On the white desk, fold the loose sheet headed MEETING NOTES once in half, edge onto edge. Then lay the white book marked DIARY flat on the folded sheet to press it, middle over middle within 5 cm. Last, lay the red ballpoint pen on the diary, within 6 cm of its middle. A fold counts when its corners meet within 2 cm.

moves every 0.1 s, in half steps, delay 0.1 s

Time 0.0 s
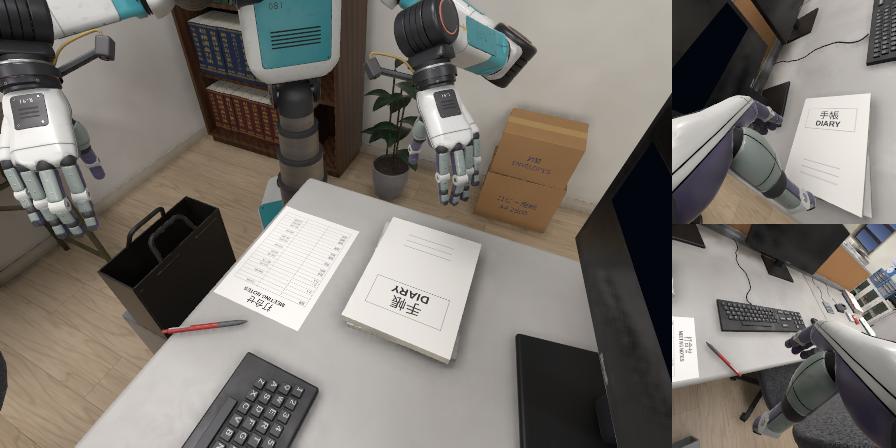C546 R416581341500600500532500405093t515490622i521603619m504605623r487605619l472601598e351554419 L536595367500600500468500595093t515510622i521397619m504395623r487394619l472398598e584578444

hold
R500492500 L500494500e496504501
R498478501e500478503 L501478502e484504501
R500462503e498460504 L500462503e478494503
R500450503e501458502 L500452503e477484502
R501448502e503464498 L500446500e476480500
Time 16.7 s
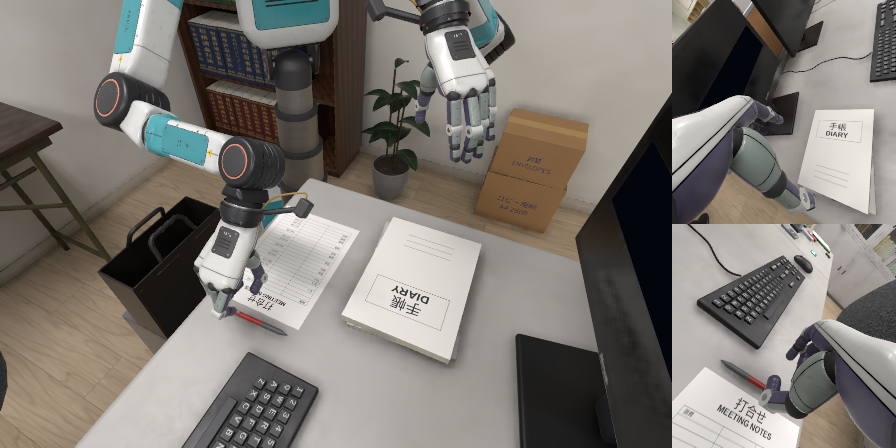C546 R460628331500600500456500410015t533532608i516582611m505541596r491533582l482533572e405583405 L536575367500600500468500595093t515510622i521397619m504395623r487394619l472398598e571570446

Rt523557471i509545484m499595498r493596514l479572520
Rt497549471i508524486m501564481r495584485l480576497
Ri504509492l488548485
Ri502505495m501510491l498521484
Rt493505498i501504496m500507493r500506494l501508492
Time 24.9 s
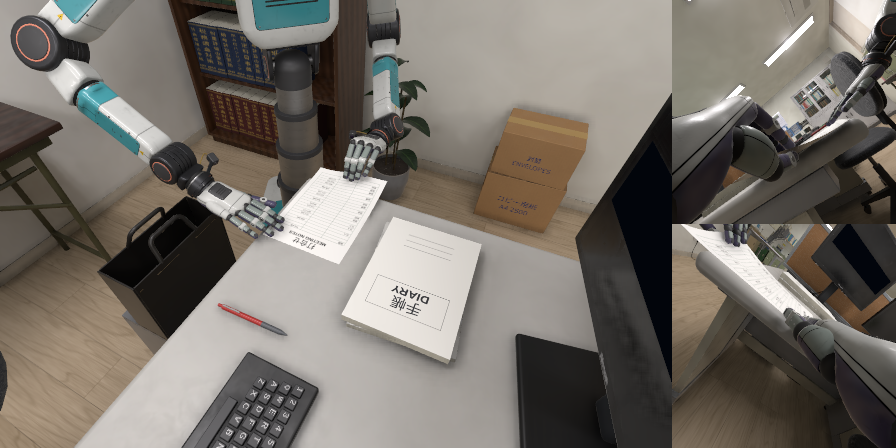C546 R448655397529595487585468459026t555604574i526640593m505650597r483641593l460620581e355569441 L504640426463553424524585548000t517461622i521448620m504445623r488434620l472433608e532594541

L495464486524502488500
Rm500493508r500499502 L490458482529502485500
L489456481529500485500
L490458478527500486500
Rr500499501 L490460478527500486500
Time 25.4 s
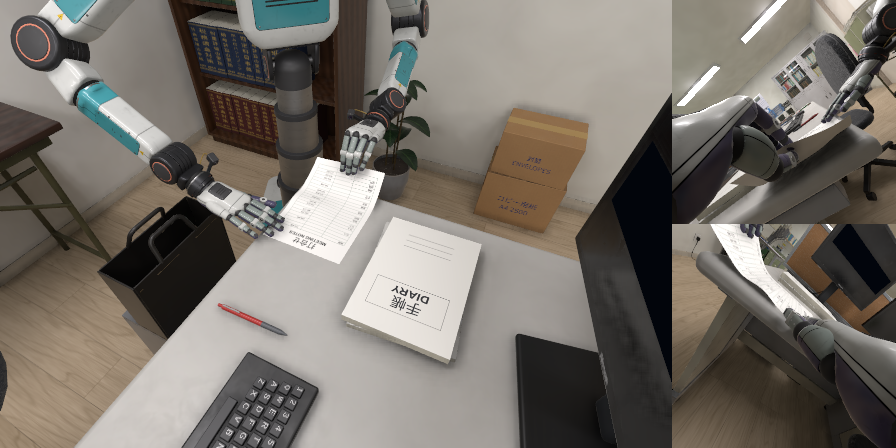C546 R448655397529595487585468459027t555604574i526640592m504650596r483642593l460620581e355569441 L502631422469572439533569565000t517461622i521448620m504445623r488434620l472433608e554588538

Rr500499500 L492466479529500485500
Rr500499500 L492472479530500484500
L491474477530500484500
Rr500498501 L487474475531500485500
L486476473531500485500
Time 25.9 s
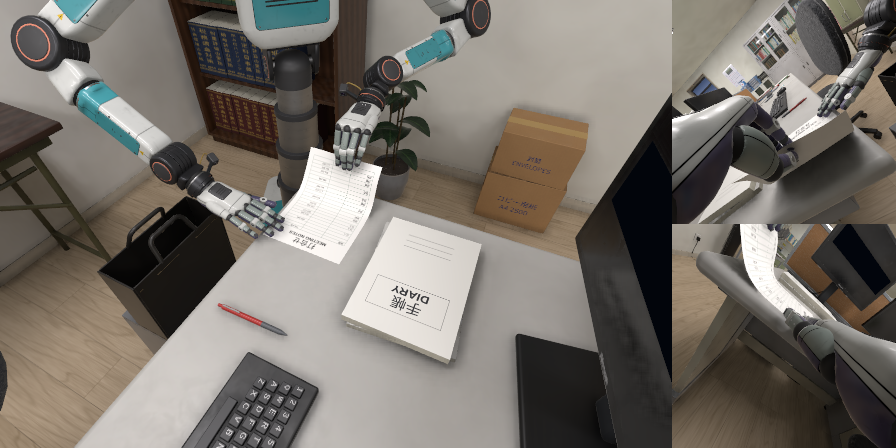C546 R448655397529595487585468459027t555604574i526640592m504650596r482641592l460620581e355569441 L500622416482591464541541582000t517461622i521448620m504445623r488434620l472433608e583579502

L484478470530500484500
Rr500498503 L483478468529502485500
L483480468530502487500
L483482465531500485500
Rr500499501 L482482464530500484500
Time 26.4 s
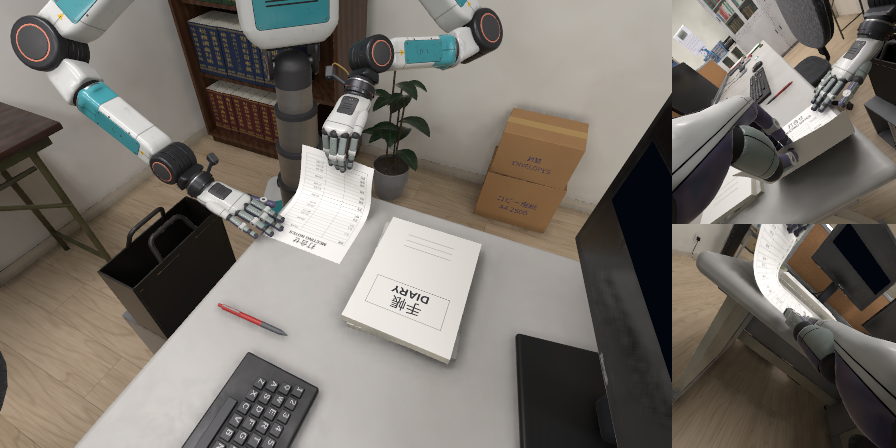C546 R448655397529595487585468459027t555604574i526640592m504650597r482641593l460620581e355569441 L496617410494599489545513588000t517461622i521448620m504445623r488434620l472433608e580582481

L481484462529500485500
L480488461529500485500
L479492459529500485500e452486407
Rm501492507r500500501 L479496456529500485500
L478500454529500485500
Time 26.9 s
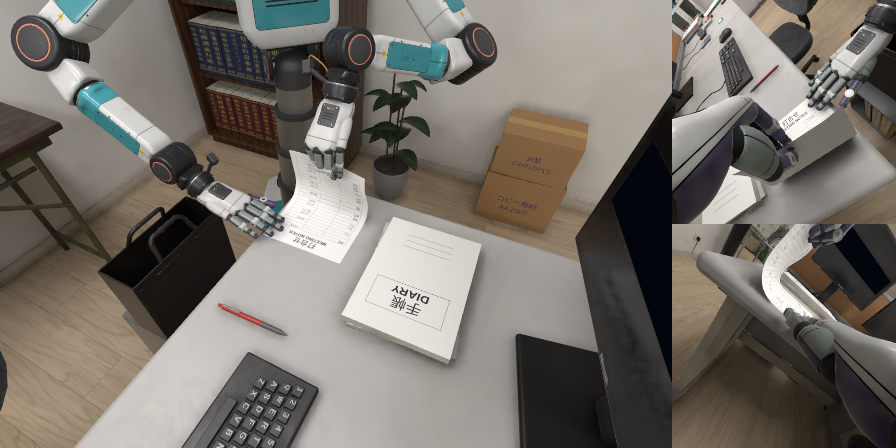C546 R448655397529595487585468459027t555604574i526640592m504650597r482641593l460620581e355569441 L491614399510597520544478587000t517461622i521448620m504445623r488434620l472433608e565580449

Rm501492508 L475504454529500485500
Rm500491508 L474510452529500485500
Rm500491510 L474518450529500485500
L474528450529500485500
L473544448527500486500
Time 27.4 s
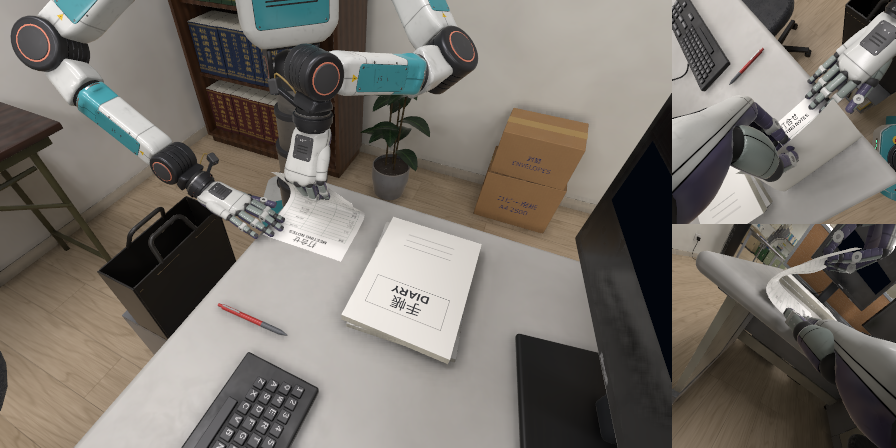C546 R448655397529595487585468459026t555604574i526640592m505649596r482642593l460620581e355569441 L485616388523587544539450577000t517461622i521448620m504445623r488434620l472433608e549576434

L474558450525498487500
Rr500499500 L479558459521498488500e419472461
L485544469513500491500e439468469
Rm500491510 L495524482505500497500e470482485
hold
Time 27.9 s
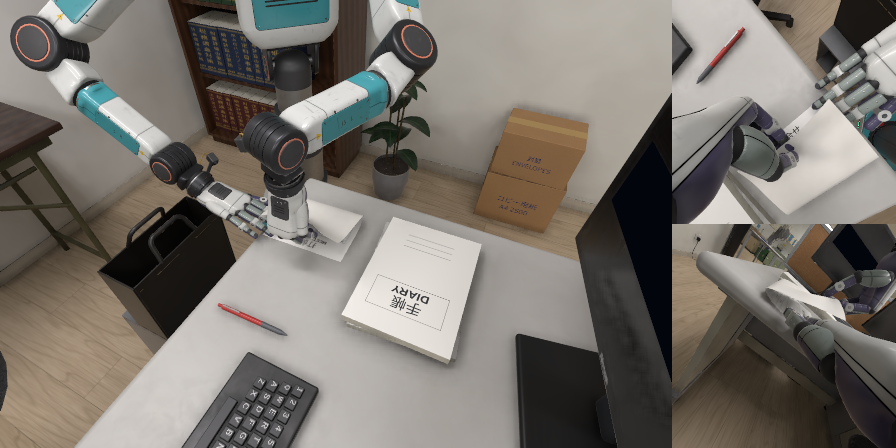C546 R448655397529595487585468459026t555604574i526640592m505650597r482641593l460620581e355569441 L479629377532571563532429563000t517461622i521448620m504445623r488434620l472433608e527568422

hold
Rm500492509r500500501
hold
Rr500501500
hold
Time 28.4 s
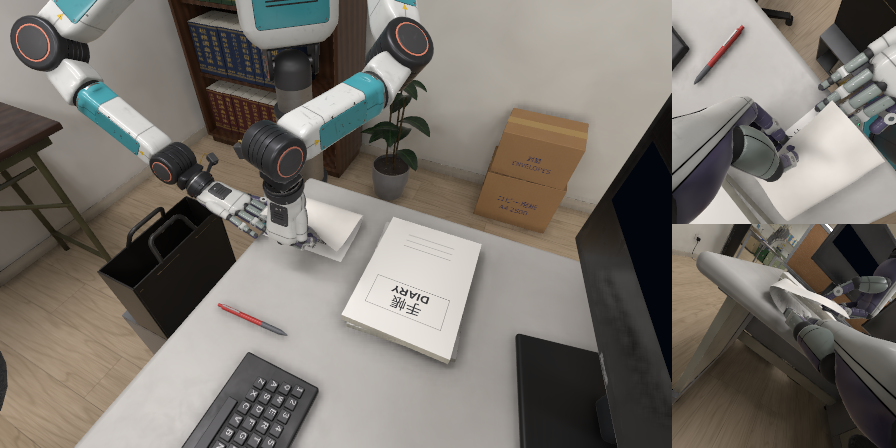C546 R448655397529595487585468459026t555604574i526640592m504650597r482641593l460620581e355569441 L479630376532571563532429563000t517461622i521448620m504445623r488434620l472433608e526568421

Rm500492508 L500502500
L500512500
Rr500501499 L502522499500498500500e497498500
Rm500491509 L502528499500496500500e498494497
L502530499500496500500e497494495
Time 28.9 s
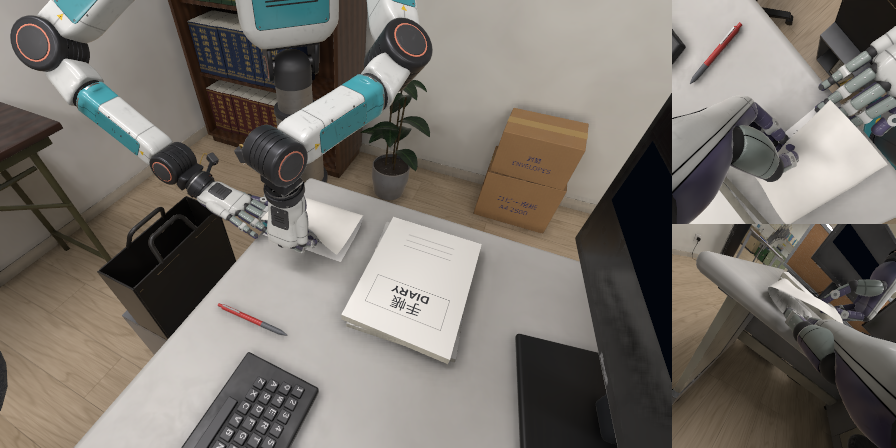C546 R448655397529595487585468459026t555604574i526640592m504650596r482642592l460620581e355569441 L479633376531571563531429563000t517461622i521448620m504445623r488434620l472433608e526568421

Rm500491510 L503530500e496496498
Rm500490510 L503524500500498500500e497498500
L502514499
R497504502m500491510
R495494503m500490510
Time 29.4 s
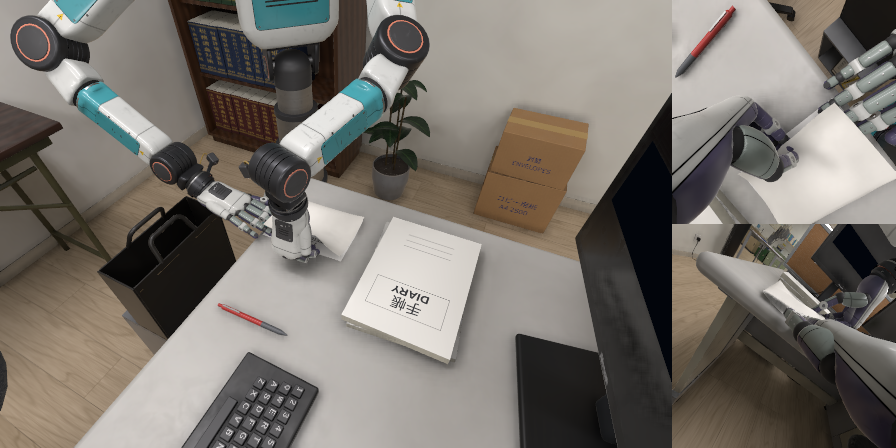C546 R448655397529595487585468459026t555604574i526640592m504650597r482643592l460620581e355569441 L480639376530570564530429564000t517462622i521448620m504445623r488436619l472433608e524567420

R490484507m500491510
R481488511
R469494515m500496504
R459496519m500498502
R454498522m501500500
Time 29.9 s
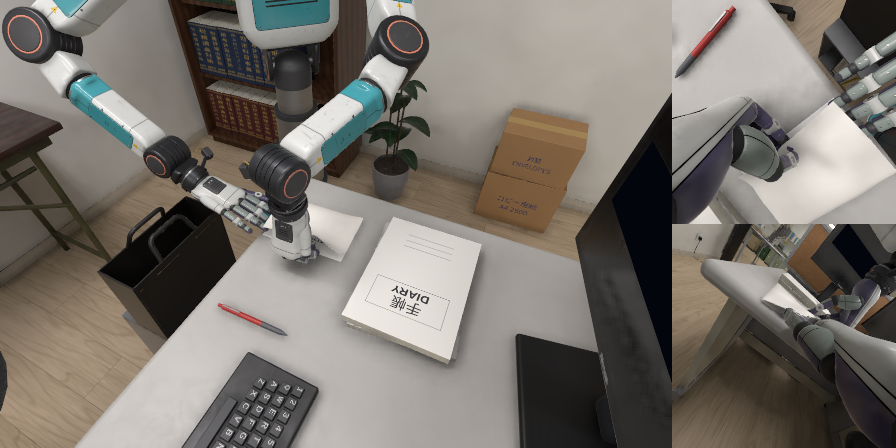C546 R444653399528595488586470458023t555604574i526640592m504644604r482643592l460620581e352564442 L480639376530571564530429564000t517462622i521448620m504445623r488437619l472433608e524567420

R445496526m500503497
R441492531m500505495
R449486543m500505494
R469478556
R501466568500498503500m500502497
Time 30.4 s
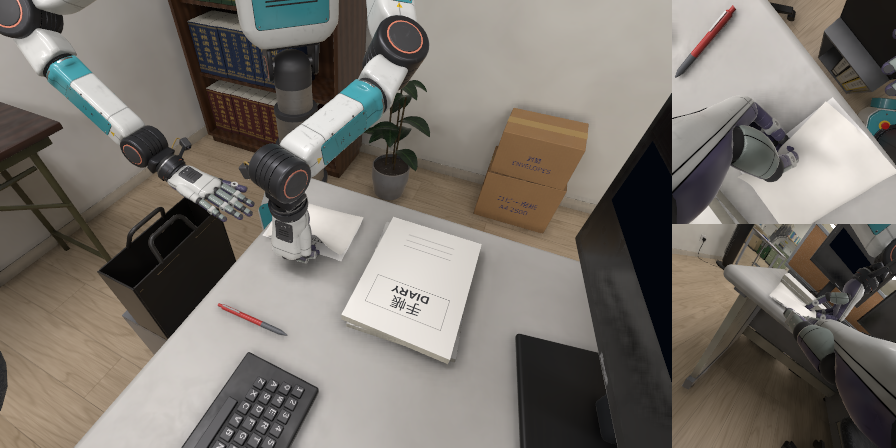C546 R429651407527595489586470458025t555604574i526640592m505648599r482643592l460620581e346553447 L480639375530570564530429564000t517462622i521448620m504445623r488437619l472433608e524567420

R532458573498498504500m500502498
R550458568498498504500
R560464551500498503500
R574480512
R587494478e545590520
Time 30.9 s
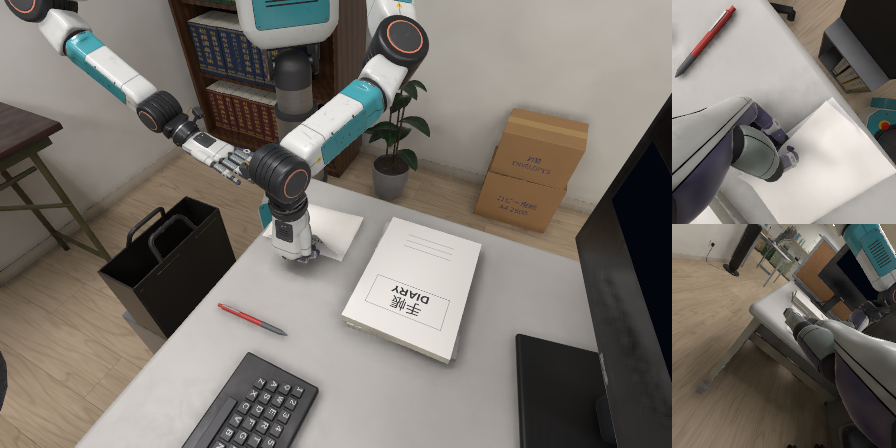C546 R438640425525596488587472460027t555604574i526640592m505651596r482643592l460620581e345554469 L480639376530571564530429564000t517461622i521448620m504445623r488437619l472433608e524567420

R593500462
R593500459
R592502457
R589502457
R591502459
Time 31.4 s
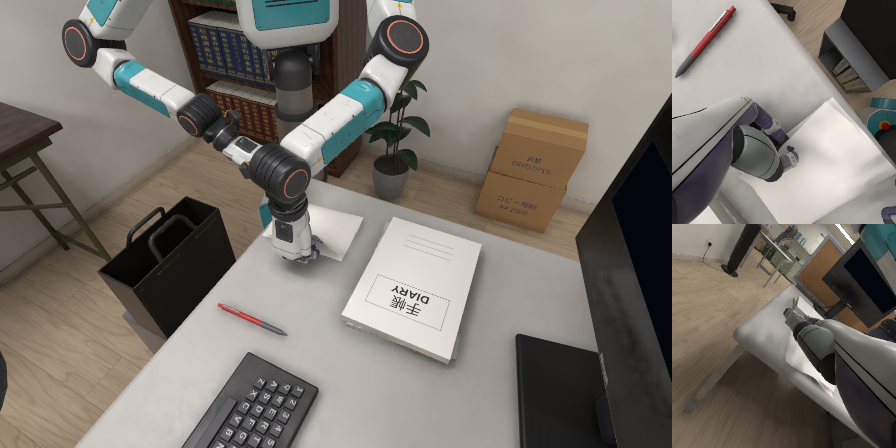C546 R463640416525596488588473460027t555604574i526640592m505651596r482643592l460620581e361581470 L480639376530571564530429564000t517461622i521448620m504445623r488437619l472433608e524567420

R587506461
R575518467
R559528473
R539534482
R520534491
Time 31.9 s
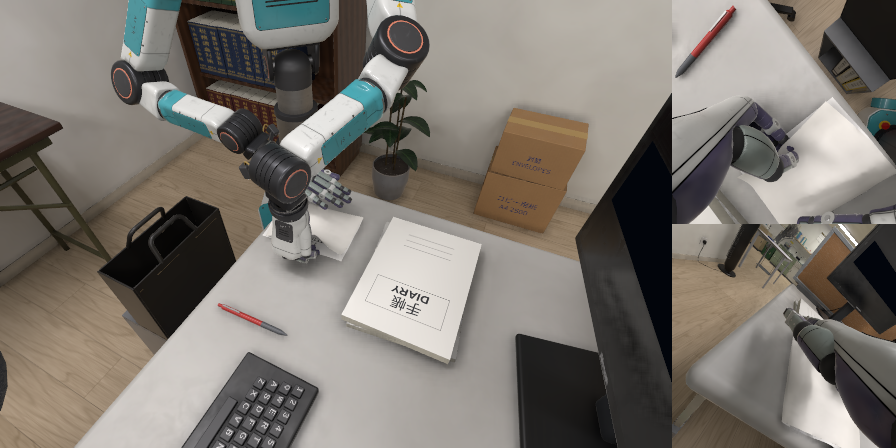C546 R485645406525596488588473460027t555604574i526640592m505651596r482643592l460620581e382598462 L480639376530571564530429564000t517461622i521448620m504445623r488437619l472433608e524567420

R508520497
hold
hold
R502512499
R503526498
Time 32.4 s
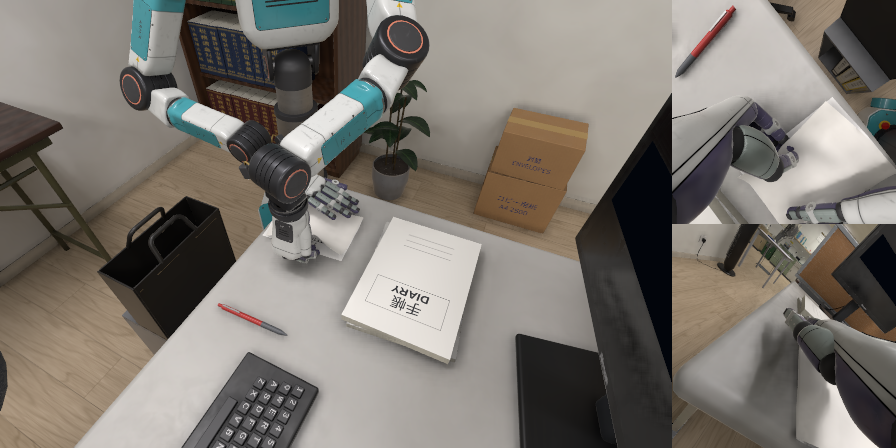C546 R487649404525596488587472460027t555604574i526640592m505651596r482643592l460620581e385600461 L480639376530571564530429564000t517461622i521448620m504445623r488437619l472433608e524567420

R503534500
R501534502
R500520500500502500500
R498508501i500498502
R494488502i500498502m500497503
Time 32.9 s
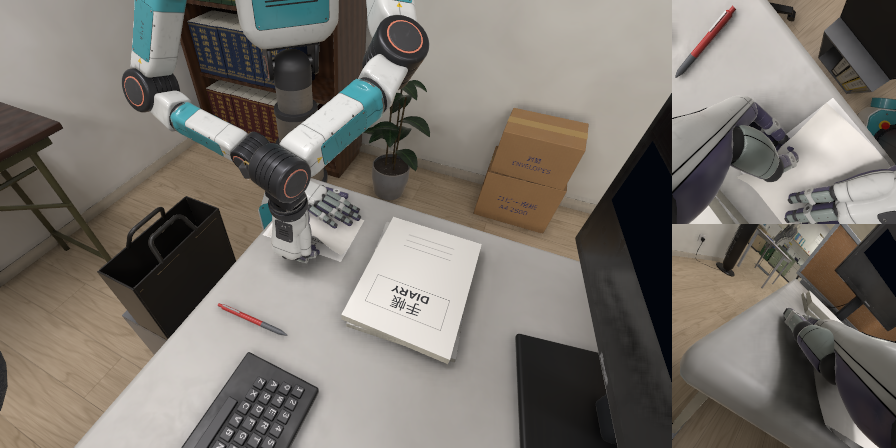C546 R488656404526596487587471460028t555604574i527641591m505653593r482644590l460620581e387600461 L480639376530571564530429564000t517462622i521448620m504445623r488437619l472433608e524567420

R483470507m500497504r500498502
R453474520m500497503r500499501e459476521
R431494534m500499501r500499501e438462526
R450520526i500501499e458474513
R483536507e492494499
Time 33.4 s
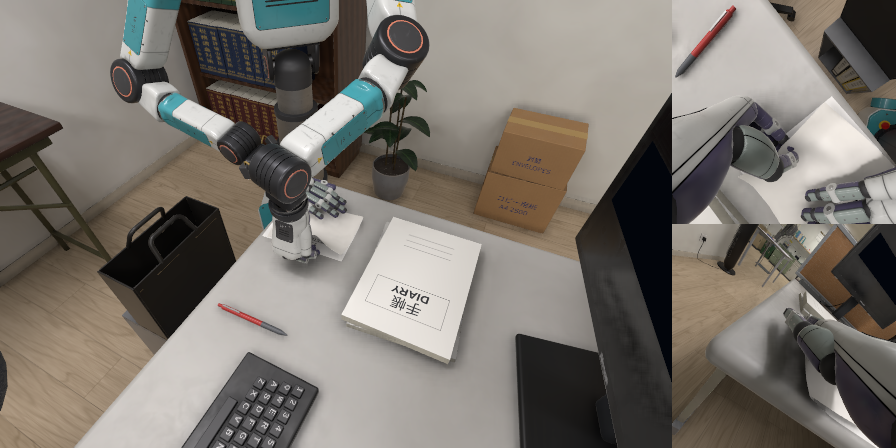C546 R479652408525596488587472459025t555604574i527639593m505649598r482642592l460620581e378595465 L480639376530571564530429564000t517462622i521448620m504445623r488437619l472433608e524567420

R500526500e505502497
R497510502e502502499
R493488505i500499502m500496505r500498503e495498503
R484470509m500496506r500497503e484488509
R453474520r500499502e456466514
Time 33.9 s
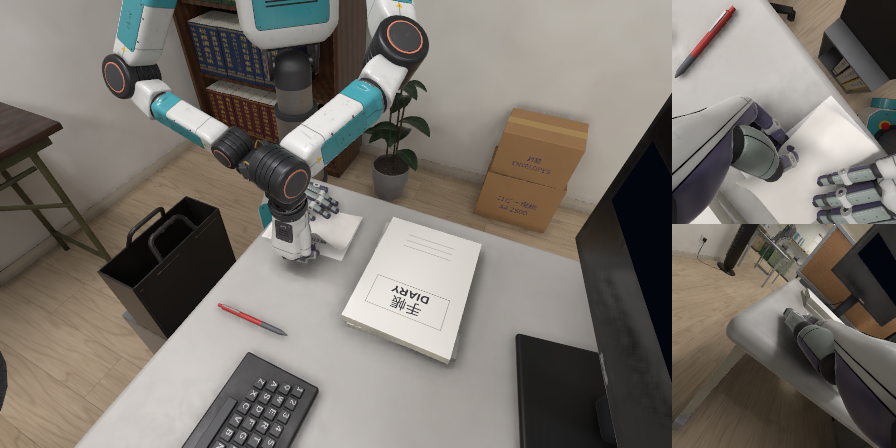C546 R476655410526596488587471459027t555604574i527641591m505651595r483642592l460621581e376594465 L480639376530571564530429564000t517461622i521448620m504445623r488437619l472433608e524567420

R428496533m499500500e438448516
R448520524m500501499r500501499e460466506
R482534510m500502498e494494495
R498526501r500501499e505504494
R498510501i500498502r500499501e503502498
